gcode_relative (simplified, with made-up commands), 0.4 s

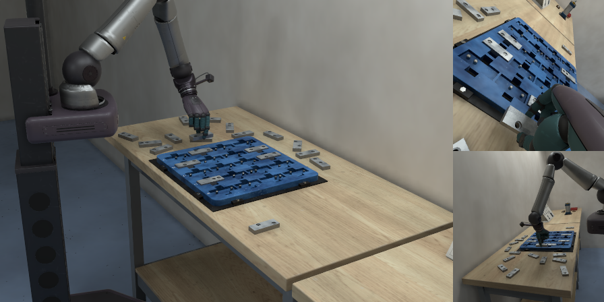R 453 146 56, 0 -1 -100, 27 -96 1, 11, tips 15 29 124, 15 66 125, 6 43 69, -9 40 62, -18 34 62. Base. Camera -7 -1887 810, 24 90 -37, 97 -26 0

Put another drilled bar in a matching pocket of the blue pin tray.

G91 G1 X-0.3 Y-2.8 Z0.5 A0.5 B-0.1 C0.0 S0.0
M100 (base) -1.3 -90.2 0.1
